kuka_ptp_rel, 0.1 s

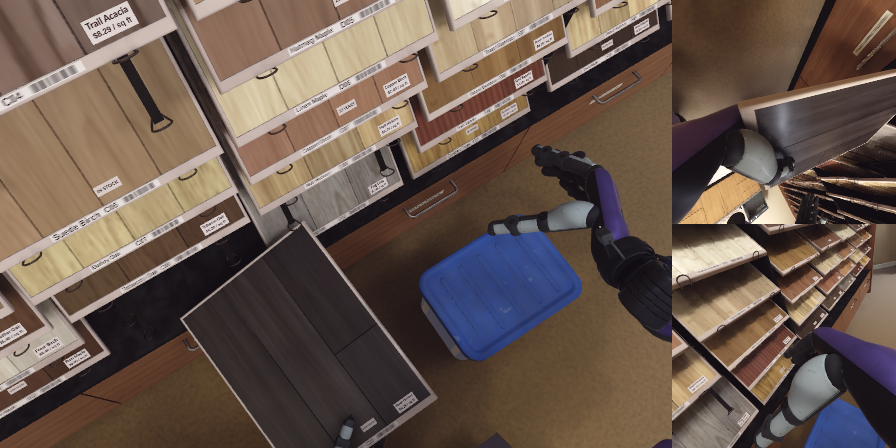R joints 45 47 -8 145 22 -107 118, 755 -446 796, 71 37 -59, 41 -91 -9, 168, tips 26 -18 216, 37 182 218, 7 183 219, -22 184 213, -49 181 180. L joints 68 45 -121 114 -88 -51 -49, 570 69 446, 51 -66 56, -33 45 83, 12, tips 31 -76 214, 36 -115 217, 6 -114 223, -22 -112 213, -48 -143 191. Torso joints 115. Camera 533 125 1899, 30 -19 -93, -53 -85 0

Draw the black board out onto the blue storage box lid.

L: PTP_REL {A1 0.96, A2 -1.02, A3 -0.08, A4 -1.03, A5 -0.34, A6 2.03, A7 1.14}
L: GRIP(0.0)
